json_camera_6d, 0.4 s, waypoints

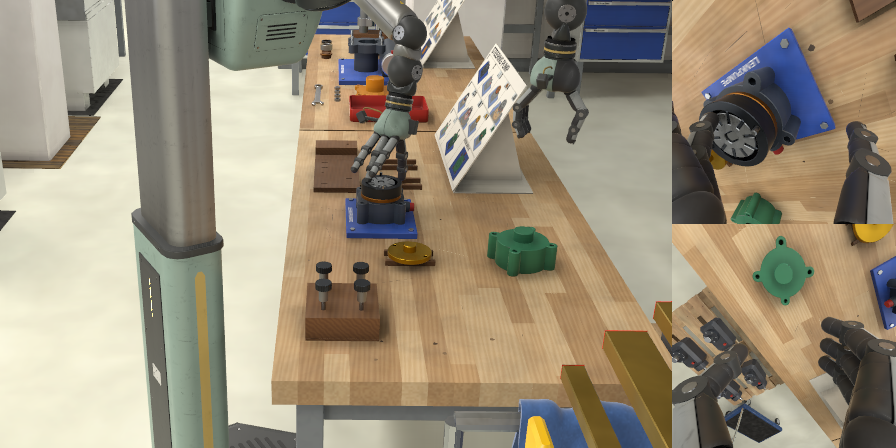R 413 -181 1753, -5 92 39, -90 -21 38, 75, tips 0 -47 145, 23 45 146, 0 45 147, -23 45 147. L 112 -110 2005, -17 97 18, 54 -7 84, 126, tips 0 76 144, 23 -103 129, 0 -75 146, -23 -102 129. Base. Camera 806, 1 -91 -41
{"right": {"position": [0.413, -0.181, 1.753], "rotation": [-0.434, 0.334, -0.837, -0.899, -0.215, 0.381], "gripper": 0.075, "thumb": [0.000, -0.047, 0.145], "index": [0.023, 0.045, 0.146], "middle": [0.000, 0.045, 0.147], "ring": [-0.023, 0.045, 0.147]}, "left": {"position": [0.112, -0.110, 2.005], "rotation": [-0.827, -0.238, 0.510, 0.538, -0.067, 0.840], "gripper": 0.126, "thumb": [0.000, 0.076, 0.144], "index": [0.023, -0.103, 0.129], "middle": [0.000, -0.075, 0.146], "ring": [-0.023, -0.102, 0.129]}, "base": [0.000, 0.000, 0.000]}

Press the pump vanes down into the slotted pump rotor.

{"right": {"position": [0.413, -0.181, 1.753], "rotation": [-0.434, 0.334, -0.837, -0.899, -0.215, 0.381], "gripper": 0.074, "thumb": [0.000, -0.047, 0.145], "index": [0.023, 0.046, 0.146], "middle": [0.000, 0.046, 0.147], "ring": [-0.023, 0.046, 0.147]}, "left": {"position": [0.112, -0.139, 1.970], "rotation": [-0.827, -0.243, 0.508, 0.549, -0.149, 0.823], "gripper": 0.126, "thumb": [0.000, 0.076, 0.145], "index": [0.023, -0.103, 0.129], "middle": [0.000, -0.073, 0.146], "ring": [-0.023, -0.102, 0.129]}, "base": [0.000, 0.000, 0.000]}
